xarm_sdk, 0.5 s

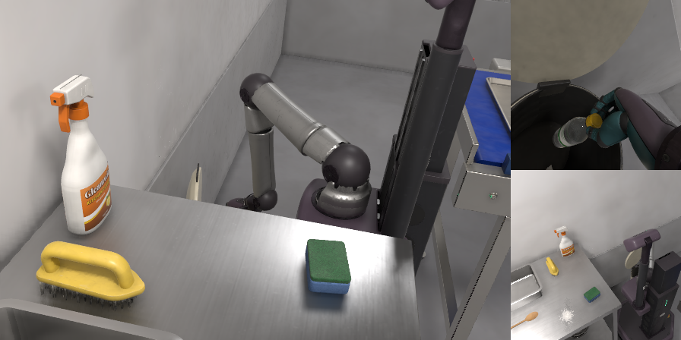R 380 -281 370, 8 -7 -99, 74 -67 10, 23, tips 15 27 124, 21 64 126, 3 65 125, -12 58 122, -27 60 109. Camera 128 1073 1503, 12 -83 -55, -98 -19 8
arm.set_servo_cartesian([379.9, -280.8, 370.3, 174.1, -0.1, 47.8])
arm.set_gripper_position(200)
arm.move_thumb(15.2, 26.9, 124.0)
arm.move_index(21.0, 64.3, 125.6)
arm.move_middle(2.9, 64.7, 125.1)
arm.move_ring(-12.5, 57.7, 121.9)
arm.move_little(-27.4, 59.8, 109.4)

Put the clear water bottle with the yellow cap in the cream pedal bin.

arm.set_servo_cartesian([377.8, -282.0, 260.9, 174.0, 0.0, 47.7])
arm.set_gripper_position(72)
arm.move_thumb(17.3, 56.0, 113.0)
arm.move_index(19.9, 46.1, 119.4)
arm.move_middle(4.1, 52.3, 119.6)
arm.move_little(-27.0, 60.5, 109.5)
